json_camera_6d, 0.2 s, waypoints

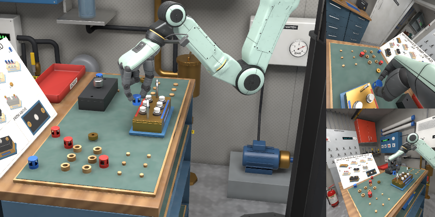R -80 -43 1453, -3 91 41, -88 17 -45, 9, tips 19 37 149, 21 77 150, 8 54 76, -13 51 68. Base. Camera 720, 1 -90 -43
{"arm": {"position": [-0.080, -0.043, 1.453], "rotation": [0.481, 0.376, -0.792, -0.876, 0.175, -0.450], "gripper": 0.009, "thumb": [0.019, 0.037, 0.149], "index": [0.021, 0.077, 0.150], "middle": [0.008, 0.054, 0.076], "ring": [-0.013, 0.051, 0.068]}, "base": [0.000, 0.000, 0.000]}

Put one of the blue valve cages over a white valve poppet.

{"arm": {"position": [-0.051, -0.061, 1.491], "rotation": [0.482, 0.377, -0.791, -0.876, 0.187, -0.445], "gripper": 0.000, "thumb": [0.020, 0.046, 0.146], "index": [0.022, 0.068, 0.147], "middle": [0.008, 0.054, 0.076], "ring": [-0.013, 0.050, 0.068]}, "base": [0.000, 0.000, 0.000]}
